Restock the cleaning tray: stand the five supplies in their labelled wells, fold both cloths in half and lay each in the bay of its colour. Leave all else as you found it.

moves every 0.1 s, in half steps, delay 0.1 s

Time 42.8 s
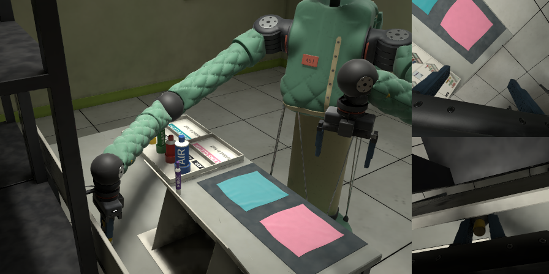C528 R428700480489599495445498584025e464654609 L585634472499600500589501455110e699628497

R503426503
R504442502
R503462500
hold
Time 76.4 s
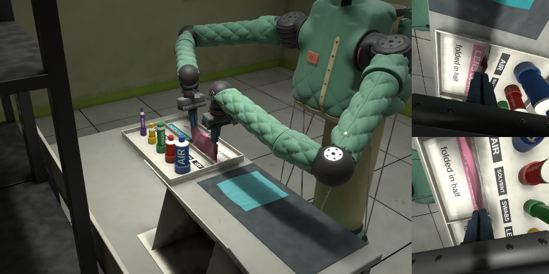C528 R488689633510598485417499445003e479628766 L507692603491598515417501445003e592651497

L504498501
hold
hold
hold
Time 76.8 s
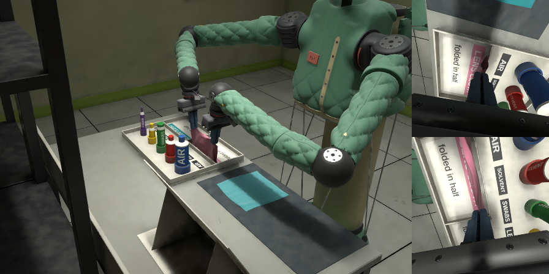C528 R488690634509598484417499445003e480628767 L507693603491598515417501445003e592651497

R505498497 L503498497
R506498496 L506498496
hold
L504498499
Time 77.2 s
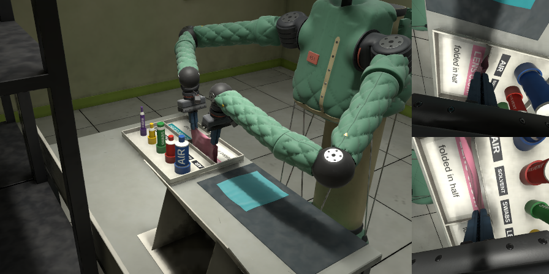C528 R488690633509598484417499445003e479628766 L507693602491598515417501445003e592651497

hold
hold
hold
R513508506 L515510505
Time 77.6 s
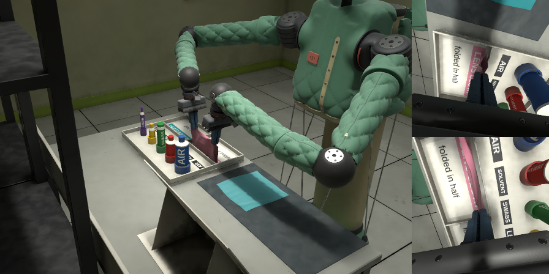C528 R488690633509598484417499445003e479628766 L507693602491598516417501445003e593651496

R524520512 L528522511
R529526515 L533530515
R528526517 L531528514
R530530518 L533530515
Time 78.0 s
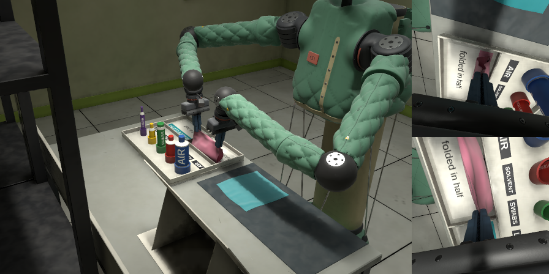C528 R492695636509598484417498445003e481630768 L512698605491598516417501445003e594654497

R530528518500498500500 L533530515
R530528518 L533530515
R530528518 L531530514
R531528516 L532530517
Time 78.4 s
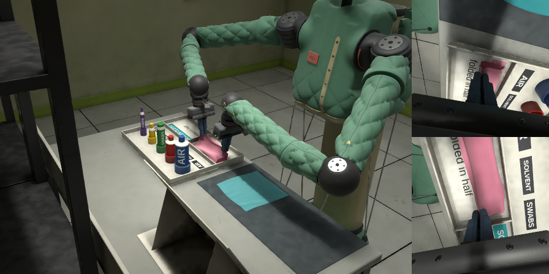C528 R498702640509598484417499444003e483631771 L518705608491598516417501445003e597659497

R530528518 L534530519
R526526519 L530524518
R520520515500500500515 L527520515499500502513
R514510509500500500513 L517510507
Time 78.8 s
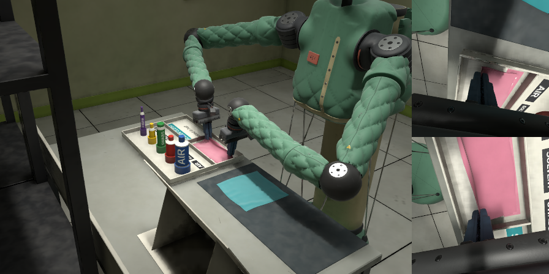C528 R503708644509598484417499444003e485633774 L524711612491598516417501445003e600664498

L508502502500500500500
L503498499
hold
hold
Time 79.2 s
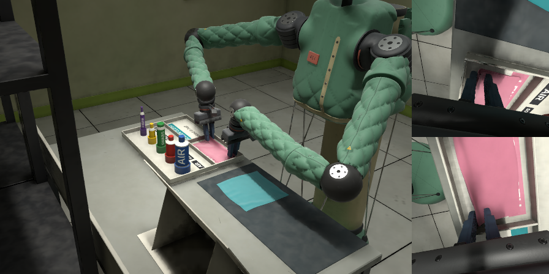C528 R504709644509598484417499444016e486633775 L526712613491598516417501445016e600665499

hold
hold
R503498499
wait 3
R506476500e495490496 L505474504
R511454499500500500535e494484498 L509448505500500500535
R512434487e487484488 L509428492
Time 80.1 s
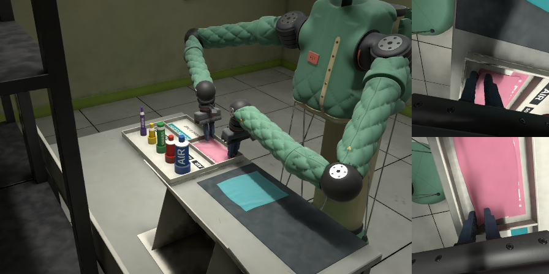C528 R505708644509598484417499444016e486633775 L526711613491598516417501445016e600665499

R514428471 L509424471e500456475
R523444440 L520444437500502500500e538456453
R536472413502502501500 L532472407e576466440
R544490395 L541490393500502500500e598474437
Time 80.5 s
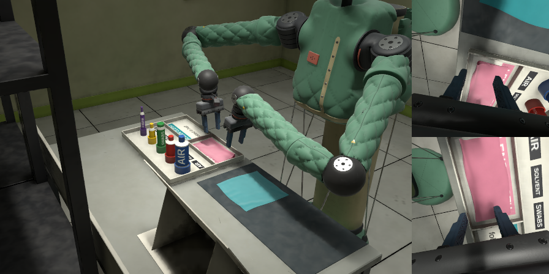C528 R508695638509598484417498444051e481631768 L528697607491598515416500445051e602656493

R543496392500502500500 L541496393e601472442
R543498398 L537500398500502500500
R544496403500502500500 L534500400500502500500
R547496399 L537500398500502500500
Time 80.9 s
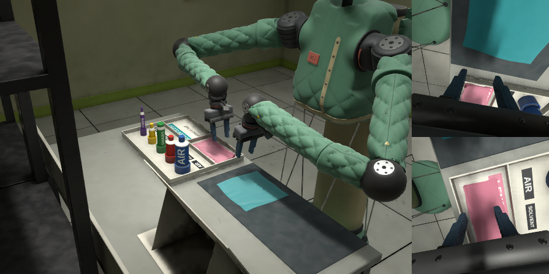C528 R516694616509598484416499446051e472640743 L536696585491598516416501446051e624650480

R548494396499502502500 L540498395500502500500
R544494394497504501500 L540498395500502500500
R539492399e492520380 L540496395500502500500
R541496406e497516384 L539496399500502500500
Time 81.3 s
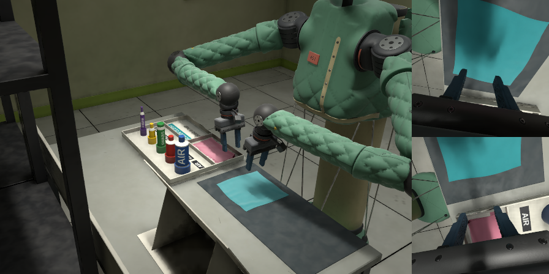C528 R526693594508598484415499447051e468648715 L544696563491598516415501448051e647644473

R543504413500502500500 L537500403
R530518440 L527514435
R515528467 L515524467
R504522489 L504520493
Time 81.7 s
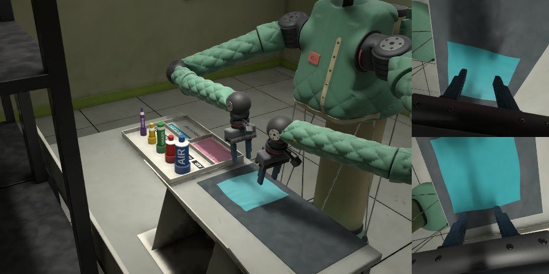C528 R535695576508598484414499449051e469651694 L552698543491598517414501449051e666638470

hold
hold
L502496501
hold
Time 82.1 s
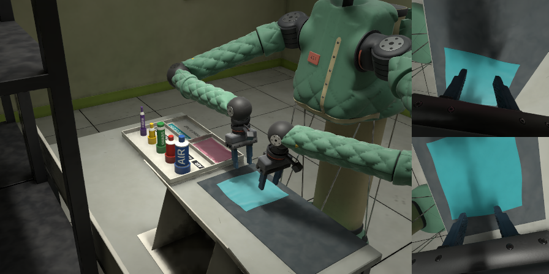C528 R535698574508598484414499448051e470653692 L553701542491598516414501449051e668638470

hold
R499498504 L498498506
R498498508 L496496507e485498500
hold
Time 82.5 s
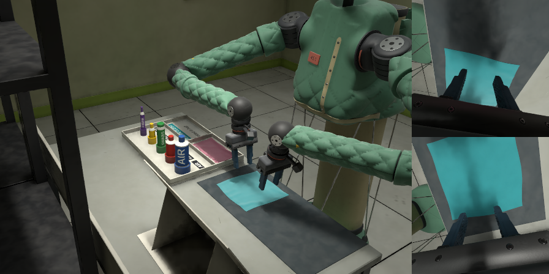C528 R535698574508598484414499448051e470653692 L553701542491598516414501448051e668638470

hold
hold
R497516501 L501516503498502499500
R492534499 L499536502
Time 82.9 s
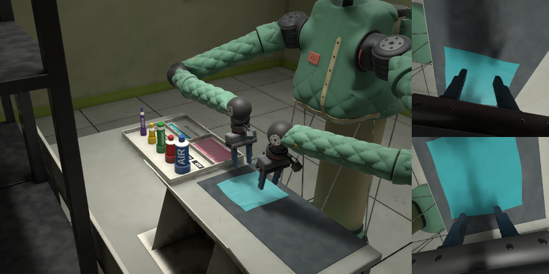C528 R535698574508598484414499448051e470653693 L552700542491598516414501448051e667637470

R489546501 L497550501
R491548501 L498552499499500497500
R496544501499500502500 L499546502
R498534499 L499534504
